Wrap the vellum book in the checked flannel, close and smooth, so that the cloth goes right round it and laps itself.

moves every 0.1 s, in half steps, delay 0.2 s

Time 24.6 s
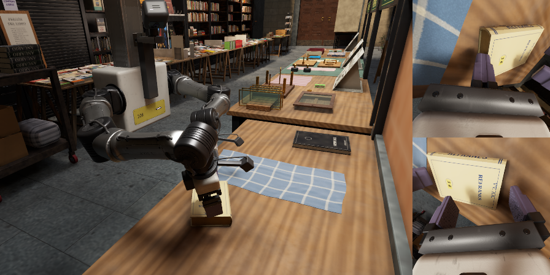C523 R497600390512593534516532407094e425570420 L499609427510583446490447416000e510575532

R500506504506514507500 L500506500
R498510504 L500506500
R498512504502502501500 L500506500e500496500
R498514504502502501500 L500508500
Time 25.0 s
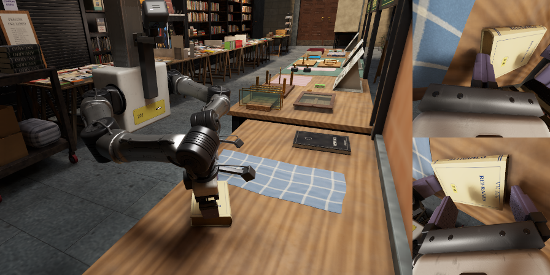C523 R497602391511592537505537407094e426571421 L499611427510583446490447416000e510575532

R501516503 L500506500
R502518501500502500500 L500506500
R501516503502502501500 L500504500
R499518502 L500504500
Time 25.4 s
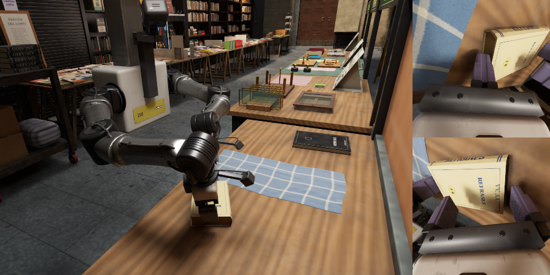C523 R497605392511592538503538407094e425573420 L499612427510583446490447416000e510575532

R500516500 L500506500
R498514499500502500500 L500506500
R500514500 L500506500
R499514502501502503500 L498504499
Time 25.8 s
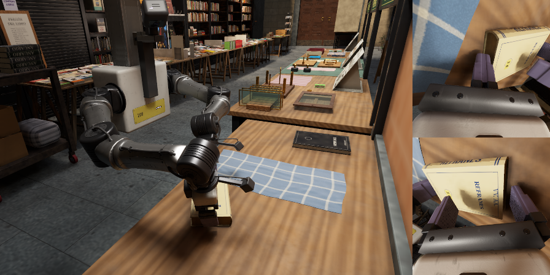C523 R497609392511592538502538408094e425575420 L499613427510583446490447416000e510576532

hold
R500504500500500500500
hold
hold
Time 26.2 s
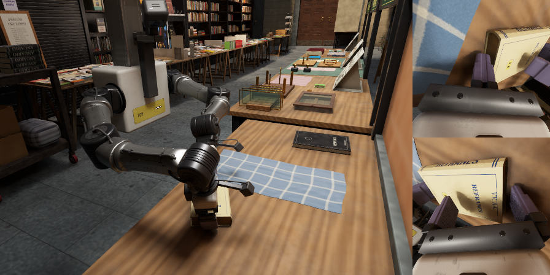C523 R497610392510592539501539408094e425576421 L499614427510583446490447416000e509576532

L501500498
R500500504 L502500494
R500500511 L499498491
R501500513 L498498488
R499502513 L499498487
